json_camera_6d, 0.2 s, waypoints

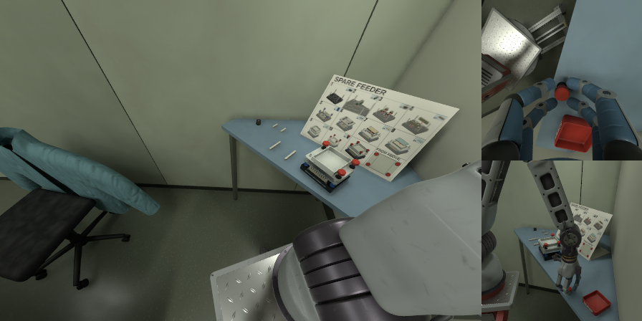R 514 263 431, 0 69 72, 50 -63 60, 17, tips 18 -17 146, 18 15 146, -18 16 146, -18 -15 146. Base. Camera 527, 0 -69 -73
{"arm": {"position": [0.514, 0.263, 0.431], "rotation": [-0.868, -0.362, 0.341, 0.497, -0.628, 0.599], "gripper": 0.017, "thumb": [0.018, -0.017, 0.146], "index": [0.018, 0.015, 0.146], "middle": [-0.018, 0.016, 0.146], "ring": [-0.018, -0.015, 0.146]}, "base": [0.000, 0.000, 0.000]}

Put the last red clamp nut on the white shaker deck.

{"arm": {"position": [0.514, 0.263, 0.431], "rotation": [-0.867, -0.362, 0.342, 0.498, -0.628, 0.598], "gripper": 0.022, "thumb": [0.018, -0.019, 0.147], "index": [0.018, 0.019, 0.147], "middle": [-0.018, 0.019, 0.147], "ring": [-0.018, -0.019, 0.147]}, "base": [0.000, 0.000, 0.000]}
